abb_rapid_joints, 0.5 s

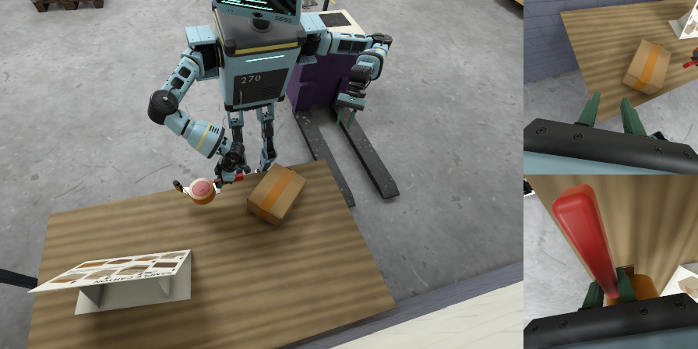R joints 108 40 -118 99 75 -83 -23, 471 -305 113, 2 -39 -92, 100 -5 4, 22. L joints 100 77 -78 131 79 -58 22, 449 261 316, 52 -38 -76, -58 -81 0, 36. Torso joints 485. Base. Camera 1065 -351 1115, -49 21 -84, 30 95 5
T_ROB_R: MoveAbsJ [107.7,39.8,-118.4,99.5,75.0,-83.2,-23.2], vmax, fine, tool0;
T_ROB_R: g_MoveTo 21.9;
T_ROB_L: MoveAbsJ [99.7,76.7,-78.2,130.7,79.3,-57.8,22.0], vmax, fine, tool0;
T_ROB_L: g_MoveTo 35.9;
Set_torso [485.0];
Set_base [0.0,0.0,0.0];

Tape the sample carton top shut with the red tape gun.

T_ROB_R: MoveAbsJ [106.7,37.6,-121.0,97.4,73.8,-85.6,-24.4], vmax, fine, tool0;
T_ROB_R: g_MoveTo 0.2;
T_ROB_L: MoveAbsJ [99.6,76.7,-78.2,130.6,79.4,-57.7,21.8], vmax, fine, tool0;
Set_base [0.0,0.1,0.0];
